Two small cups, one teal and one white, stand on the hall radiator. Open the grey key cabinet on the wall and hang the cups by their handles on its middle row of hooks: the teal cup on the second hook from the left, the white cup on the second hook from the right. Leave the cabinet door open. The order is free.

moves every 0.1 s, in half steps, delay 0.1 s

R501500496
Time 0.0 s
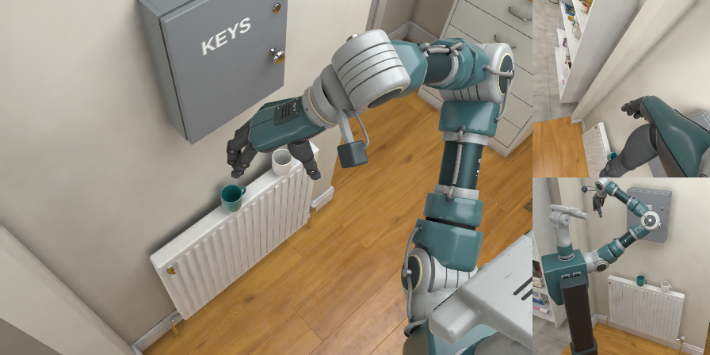C557 R505640341499600500400499508096t515488623i521606624m504606625r487607622l472604602e588633382

R501502496
R502506498e501514504
R502514498e501522504
R502524498e500530502
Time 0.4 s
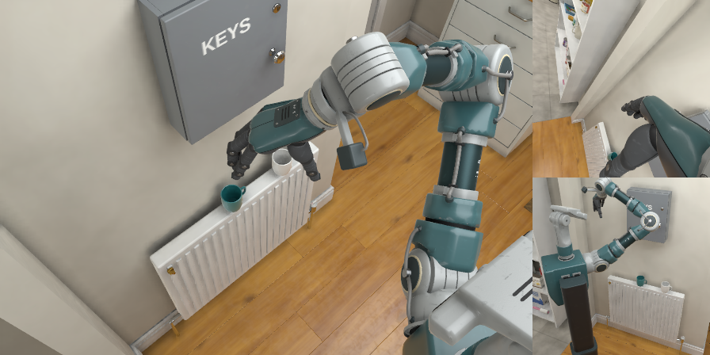C557 R505642341499600500400499508096t515488623i521606624m504606625r487607622l472604602e588634382

R501532496e500538502
R501538496e501546504
R501544496e499550506
R502552498e499554508
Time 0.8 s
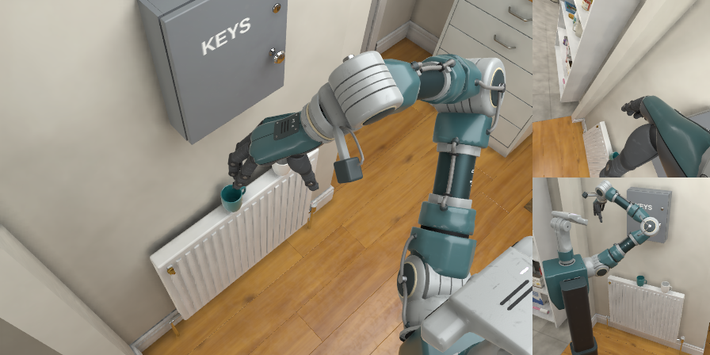C557 R505649341499600500400499508096t515488623i521606624m504606625r487607622l472604602e588641382

R502550498e501552508
R502540498e501546504
R501540496e500546502
R501542496e500548502
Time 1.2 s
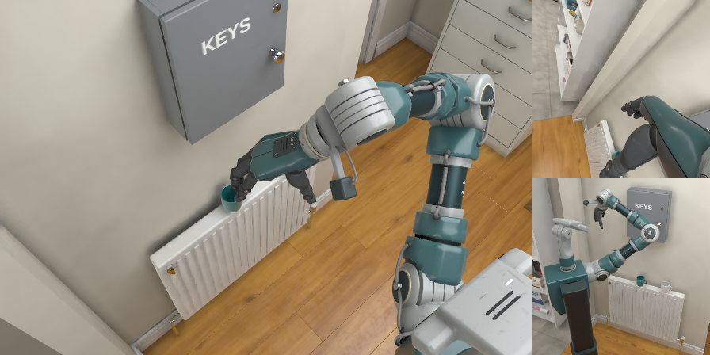C557 R505659341499600500400499508096t515488623i521606624m504606625r487607622l472604602e588651383

R501542496e501548504
R502538498e501546504
R502540498e501546504
R502540498e501546504
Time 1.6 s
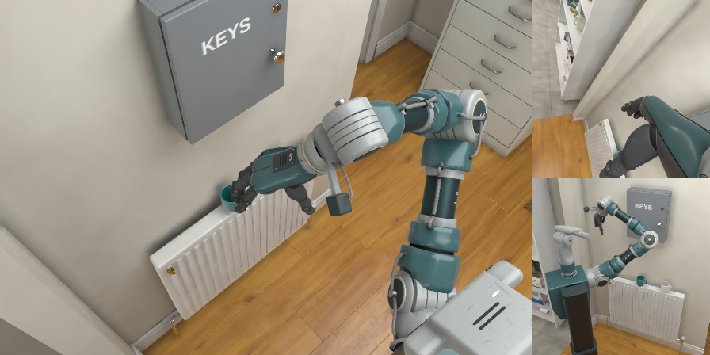C557 R505669341499600500400499508096t515488623i521606624m504606625r487607622l472604602e588660382

R501538496e501546504
R501538496e500544502
R502542498e501546504
R502538498e501544504
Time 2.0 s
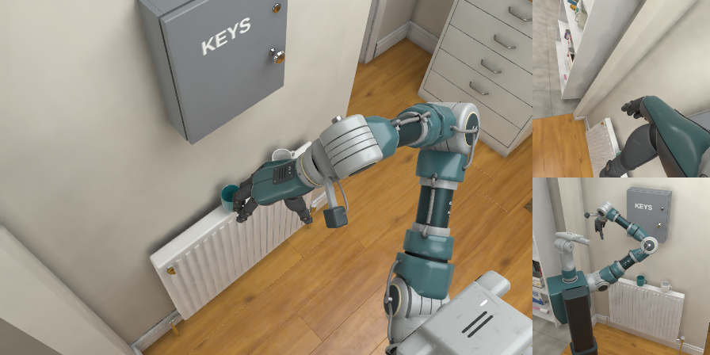C557 R505677341499600500400499508096t515488623i521606624m504606625r487607622l472604602e588669382

R502536498e498544502
R501538496e498546502
R501544496e501548504
R502542498e501546504
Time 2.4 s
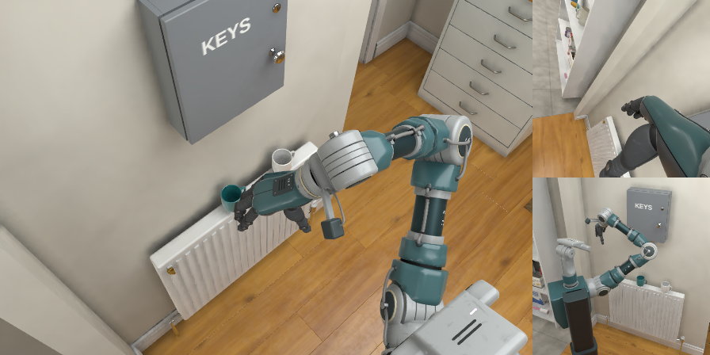C557 R506686341499600500400499508096t515488623i521606624m504606625r487607622l472604602e588677382

R502536498e500544502
R502538498e500544502
R501540496e501546504
R502540498e499546504
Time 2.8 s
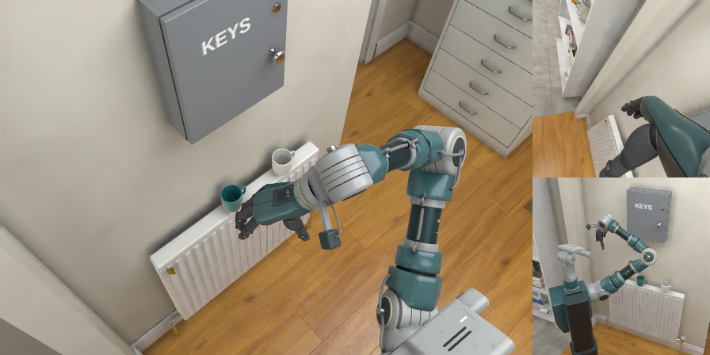C557 R506695341499600500400499508096t515488623i521606624m504606625r487607622l472604602e588686382

R500540498e498546502
R500542498e500548502
R501544496e500548502
R501542496e501548504
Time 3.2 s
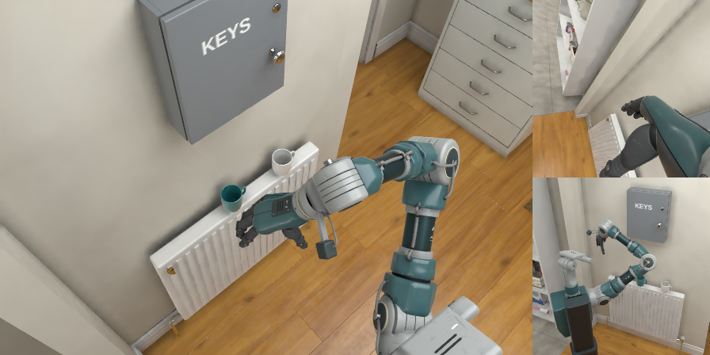C557 R505704341499600500400499508096t515488623i521606624m504606625r487607622l472604602e588695382

R502540498e501546504
R502538498e501546504
R502534498e500542500
R502526498e500538498
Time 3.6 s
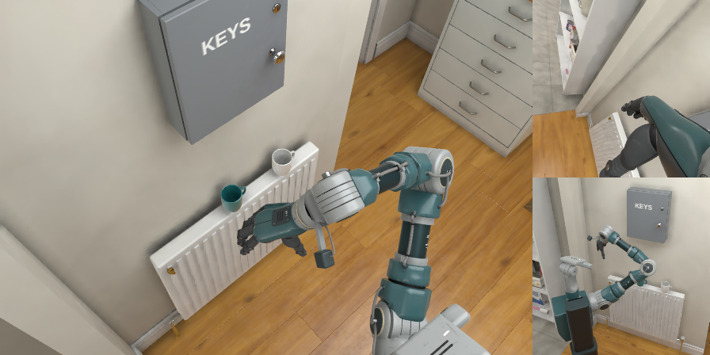C557 R505713341499600500400499508096t515488623i521606624m504606625r487607622l472604602e588704382

R502518498e500528500
R501510496e500516502
hold
hold
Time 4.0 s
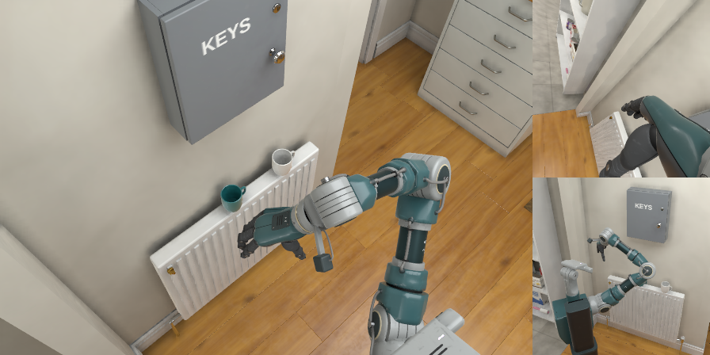C557 R505716341499600500400499508096t515488623i521606624m504606625r487607622l472604602e588709382

hold
R513486532506506513500t500504501i500495501m500495500r500495500l500497502
R525470565514512526500t500510501i500490501m500489500r500490500l500492504
R531464580515516532500t500511501i500488501m500488500r500488500l500491504
R529466578517516532500t500512500i500490500m500489500r500489500l501492504
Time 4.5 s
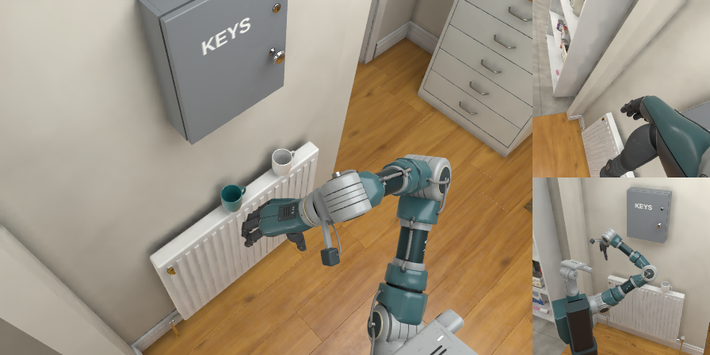C557 R508713348490599505401490512092t515493624i521600625m504601625r488601622l472601604e591715384

R527466577517516530500t500510501i500495501m500498500r500494500
R527466577517516530500t500501500i500499500m500499500r500499500l500497502
R527466577517516530500t500504500i500499500m500499500r500499500l500498501
R527466579517516532500t501518499i500491500m500494500
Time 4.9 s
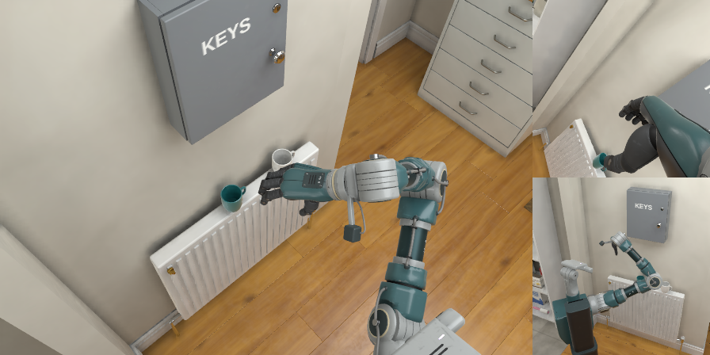C557 R513706366469593518409465521072t515505625i521591626m504593625r488591622l472593608e594728390

R527466579519516531500t500500499i500500499m500498500r500498500
R525466577519516529500t500495500i500501500m500499500
R525464577517516530500
R527464577517516532500i500501500
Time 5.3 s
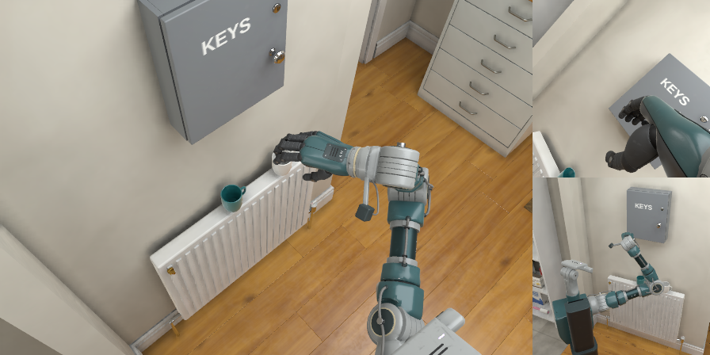C557 R518698385452581533422443525065t515508624i521588625m504589625r488590622l472591608e589742395

R527466577517516532500
R525466577517518532500
R525466579517518530500
R525466579517518530500e439550498
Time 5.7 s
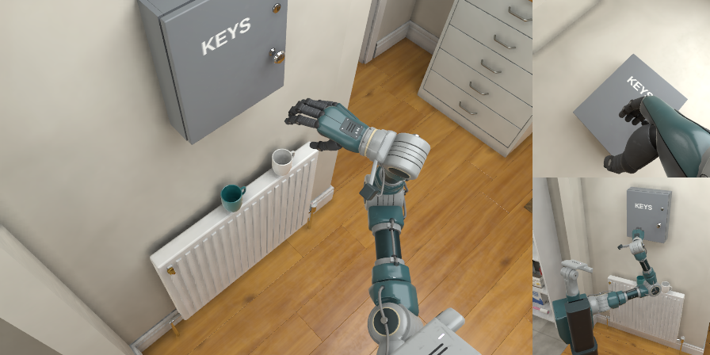C557 R523691402439564547440424526070t515505625i521589626m504589625r488590622l472591608e576755398

R523468577517518532500e442552495
R517472576517518532500
R500476575517516532500
R483484572517516532500
